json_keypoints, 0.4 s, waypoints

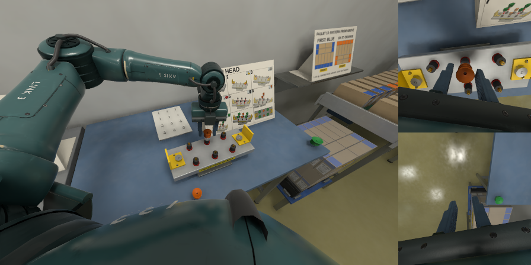R 391 -401 1162, 0 0 -100, 64 77 0, 29. L 449 81 981, 1 1 -100, 30 -95 -1, 42. Base. Head 15 46. Camera 107 21 1339, 67 18 -72, 26 -97 0
{"right": {"points": [390.7, -400.9, 1282.2, 375.0, -419.3, 1162.2, 406.1, -381.8, 1162.3]}, "left": {"points": [448.4, 79.6, 1101.0, 458.4, 51.5, 980.8, 439.8, 110.2, 981.3]}, "base": [0.0, 0.0, 0.000], "head": [0.262, 0.803]}

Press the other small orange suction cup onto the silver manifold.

{"right": {"points": [390.9, -400.5, 1281.9, 375.0, -419.2, 1161.9, 406.2, -381.8, 1161.9]}, "left": {"points": [436.5, 79.9, 1130.6, 445.9, 50.5, 1010.6, 427.4, 109.2, 1010.5]}, "base": [0.2, -0.4, 0.000]}
